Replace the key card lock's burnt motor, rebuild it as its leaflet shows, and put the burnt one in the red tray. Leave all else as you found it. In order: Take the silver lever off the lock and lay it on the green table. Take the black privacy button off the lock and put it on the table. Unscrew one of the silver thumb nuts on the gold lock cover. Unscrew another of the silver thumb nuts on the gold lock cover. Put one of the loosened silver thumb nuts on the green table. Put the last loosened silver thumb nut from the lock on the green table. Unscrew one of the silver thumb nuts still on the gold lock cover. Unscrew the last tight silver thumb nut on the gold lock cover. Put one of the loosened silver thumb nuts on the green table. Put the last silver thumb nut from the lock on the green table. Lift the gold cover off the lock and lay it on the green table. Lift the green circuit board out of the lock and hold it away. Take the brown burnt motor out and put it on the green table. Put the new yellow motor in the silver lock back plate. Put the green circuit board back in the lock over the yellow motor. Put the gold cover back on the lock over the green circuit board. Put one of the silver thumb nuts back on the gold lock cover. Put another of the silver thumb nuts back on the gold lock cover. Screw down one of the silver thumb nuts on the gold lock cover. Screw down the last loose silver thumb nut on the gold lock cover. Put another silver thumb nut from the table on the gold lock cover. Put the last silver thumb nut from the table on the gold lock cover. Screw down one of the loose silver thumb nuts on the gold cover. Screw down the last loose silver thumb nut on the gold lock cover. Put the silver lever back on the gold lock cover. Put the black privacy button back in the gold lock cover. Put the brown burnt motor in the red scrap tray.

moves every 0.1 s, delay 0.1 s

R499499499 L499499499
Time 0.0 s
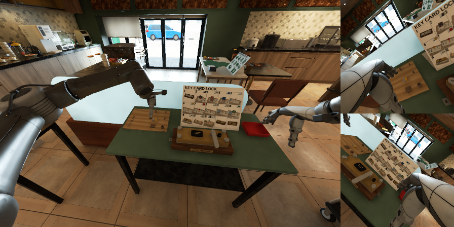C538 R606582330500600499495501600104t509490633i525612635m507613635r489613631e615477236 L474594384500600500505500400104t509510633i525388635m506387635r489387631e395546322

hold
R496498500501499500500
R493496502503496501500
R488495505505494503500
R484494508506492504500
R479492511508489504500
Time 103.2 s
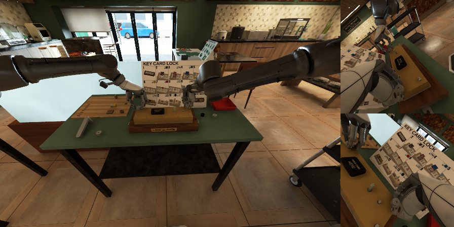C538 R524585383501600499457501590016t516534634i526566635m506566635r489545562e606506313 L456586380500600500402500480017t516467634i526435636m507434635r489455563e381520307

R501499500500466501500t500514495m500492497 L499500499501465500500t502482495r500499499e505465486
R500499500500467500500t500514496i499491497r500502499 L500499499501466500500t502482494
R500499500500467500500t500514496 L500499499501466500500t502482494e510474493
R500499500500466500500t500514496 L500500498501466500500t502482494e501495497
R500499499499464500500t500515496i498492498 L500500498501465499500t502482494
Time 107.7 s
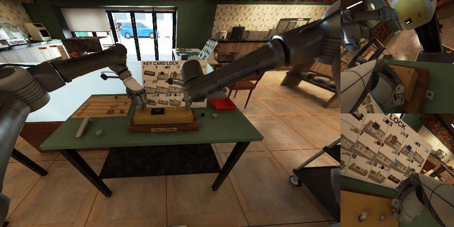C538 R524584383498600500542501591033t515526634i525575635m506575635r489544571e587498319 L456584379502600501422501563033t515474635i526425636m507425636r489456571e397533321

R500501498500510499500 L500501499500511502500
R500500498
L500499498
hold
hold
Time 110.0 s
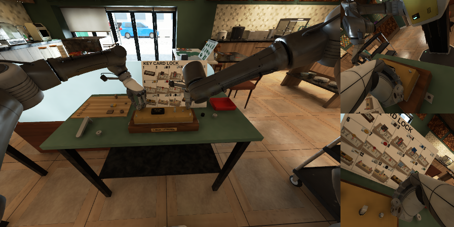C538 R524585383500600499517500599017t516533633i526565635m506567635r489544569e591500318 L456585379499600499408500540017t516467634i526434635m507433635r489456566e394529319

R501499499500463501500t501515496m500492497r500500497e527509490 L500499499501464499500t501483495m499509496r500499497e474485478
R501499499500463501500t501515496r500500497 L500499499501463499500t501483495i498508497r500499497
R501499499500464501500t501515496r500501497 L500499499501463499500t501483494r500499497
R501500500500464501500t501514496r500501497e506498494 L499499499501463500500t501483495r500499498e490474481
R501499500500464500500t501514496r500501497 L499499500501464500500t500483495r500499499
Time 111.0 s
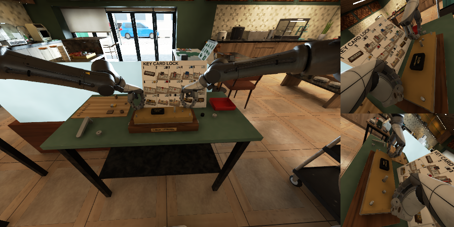C538 R523585383501600500408501540017t516533634i526565635m507567635r489546560e607509314 L455585380500600499439499421017t516466634i526434635m506432636r489453560e382504300

R500499500499463500500t501514496 L499499500501463500500t499485495m500510496
R501499500499463500500t501514496 L499499500501463500500t499485495
R500499500499463500500t501514496e474524523 L499499500500463500500t499484495
R500499500499463500500t501514496 L499499499500464501500t499484495
R500500500499463500500t500514496 L499499499500464501500t499484495e530491517
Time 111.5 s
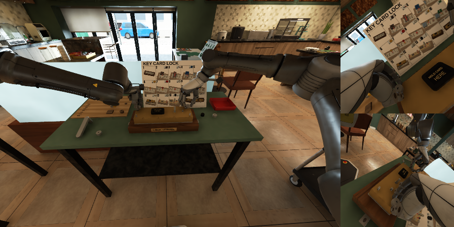C538 R523585382501600501404501473017t516533634i525565635m507567635r489546560e602525323 L456585379501600500503500400017t516466634i526434635m507433636r489453560e385505303

R500500500499463500500t500514496 L499499500500464500500t499484495
R499499500500463499500t500513496e457509519 L499499500500463501500t499484495
R499500500500465499500t500513496m500491496 L499499499500464501500t499483495
R499500500500476499500t500513496 L500499499500476501500t499483495i499507498m500508497
Rt500513496 Lt499483495
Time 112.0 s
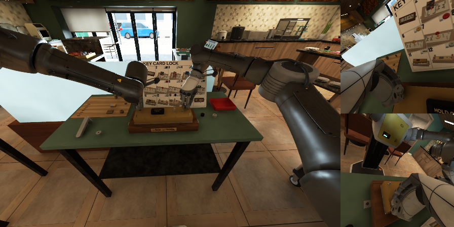C538 R523585382499600501440500420017t516534634i525566635m507567635r489546560e585531332 L456585379501600501564500423017t516467634i526435635m507433635r489453560e401501311

R499499499t500513496 Lt498487496i499504499m500506498
R499499499500499499500t500513496 Lt498487496
Rt500513496 L499499499500500500500t498485496i499506499m499507497
R500499499500500500500t500513496 Lt498484495i499507498m499508496
Rt500513496 Lt498484495
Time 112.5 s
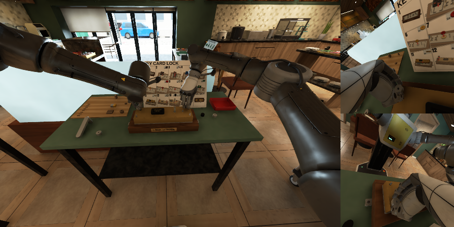C538 R523585382500600501444501417017t516534634i526566635m507567635r489546560e582532333 L456585379500600500566500425017t516467634i526435636m507433636r489453560e403501312

Rt500513496 Lt498483495
Rt500513496m499491496 Lt498483495i498506498
Rt500512497i499492498 Lt498484495m500507497
R499499499500501500500t500506498i499496499m500496498 L499499499500501500500t499492498i499503499m500504499
R499499499500503499500t500499500i499500500m501500500 L499499499500503500500t500501500i501500500m500501500
R499499499500505499500i500501500m501501500 L499499499500505500500m500499500
R499499499500507500500 L499499499500507500500i500499500
R500498499500511500500t500499500i500501500m500501500 L500498499500512500500t500500499m500499500
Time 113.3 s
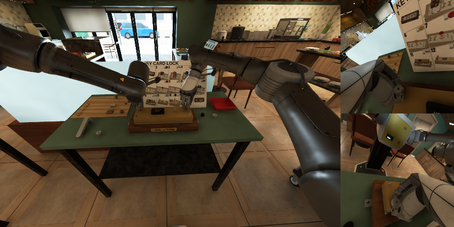C538 R523585382501600501440501420020t516532634i525567636m507569635r489546560e583532333 L456585379500600500564500423020t515469634i527435636m507432636r489453560e402501312

R500497499500516500500i500501500 L500497499500517500500t500501500i500498500m500498500
R500497499500526500500t499495500i500506500m499505500r500499501e522494491 L500497499500526500500t499504500i500494500m500495500r500501501
R500498498500538500500i500508499m499506499r500498505 L500498499500538499500t499506500i500491500m500494500r500502505
R500498498500545501500m500504500r500497507e538486480 L500499499500545499500t499504500i499493500r500503507e465511482
R500498499501546501500i500503500r500498507 L499499498500547499500t500501500r500502507
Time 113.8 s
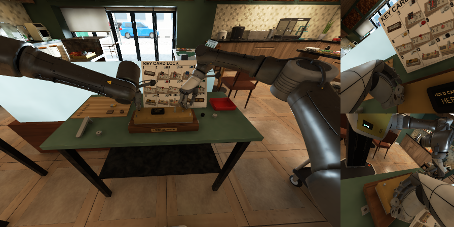C538 R523585382502600500413502451029t515528634i526573635m507574635r489545562e594529328 L456585379499600500527500404030t515474634i527428636m507427636r489454562e392504307

R501498499501547501500i500500501r500500506 L499499498500547499500t500499500r500501506
R501499499501547501500e522470476 L499499499500547499500e485502488
R500499499501544501500i500499500 L500499500500544499500t500499500
R500498498501539501500t500499501r500500501 L500497501501540498500r500500501
R500498498501536501500e493464486 L500498500501537498500e492523507
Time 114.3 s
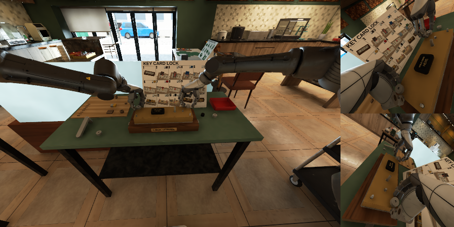C538 R524585383502600499406502534032t515527634i526576636m507575635r489544571e608514316 L455585379498600499445498416033t514474634i526425636m507425636r489456571e381505300

R500499498501535500500 L500499500500535499500e488541512
R498499497501535500500e497492497 L499500499500535499500
R498499498501536500500 L500499499500537499500
R501499500502541500500 L502498499499541500500
R500499500502545500500 L502498499499545500500
